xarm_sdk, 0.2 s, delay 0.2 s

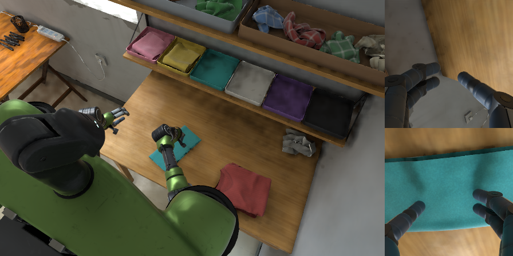R 496 108 799, 0 0 -100, -96 27 0, 67, tips 0 -43 146, 12 41 147, -12 42 147. L 449 370 972, 80 -17 -57, -49 34 -80, 24, tips 0 21 145, 12 -20 146, -12 -20 147. Base. Camera 3 -237 2017, 45 22 -86, 46 -89 1
right.set_servo_cartesian([495.5, 108.3, 799.2, 180.0, 0.0, -105.8])
right.set_gripper_position(453)
right.move_thumb(0.0, -42.7, 145.7)
right.move_index(11.5, 41.4, 146.8)
right.move_middle(-11.5, 41.9, 146.8)
left.set_servo_cartesian([448.9, 370.0, 971.6, -125.4, 10.6, -109.7])
left.set_gripper_position(164)
left.move_thumb(0.0, 21.3, 145.4)
left.move_index(11.5, -20.1, 146.4)
left.move_middle(-11.5, -20.0, 146.6)
base.move(0.0, 0.0, 0.0)

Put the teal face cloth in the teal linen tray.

right.set_servo_cartesian([495.7, 108.1, 790.0, 180.0, 0.1, -105.8])
right.set_gripper_position(458)
right.move_thumb(0.0, -42.9, 145.6)
right.move_index(11.5, 42.1, 146.7)
right.move_middle(-11.5, 42.4, 146.8)
left.set_servo_cartesian([449.0, 370.0, 971.6, -125.5, 10.6, -109.7])
left.set_gripper_position(166)
left.move_thumb(0.0, 21.8, 145.9)
left.move_index(11.5, -20.3, 146.4)
left.move_middle(-11.5, -19.9, 146.6)
base.move(0.1, 0.0, 0.0)
